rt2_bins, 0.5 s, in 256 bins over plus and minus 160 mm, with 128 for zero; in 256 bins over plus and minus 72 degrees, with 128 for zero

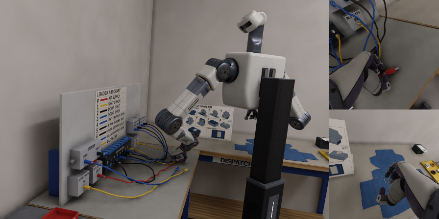R 385 -459 227, 36 4 -93, 10 -99 0, 19, tips 17 23 106, 17 70 107, 6 44 75, -10 40 66, -21 39 59. L 374 157 1, 13 -34 -93, -93 -37 1, 8, tips 18 -31 106, 18 -63 108, 7 -43 74, -10 -40 66, -21 -39 60. Base. Camera -836 1130 574, 81 -56 -16, -55 -83 7

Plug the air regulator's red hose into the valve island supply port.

0 128 128 128 128 128 128 205 128 128 128 128 128 128 128 128 128 128 128 128 128 128 128 128 128 124 128 128 128 251 128 125 128 129 132 128 128 128 128 128 128 128 128 128 128 128 128 128
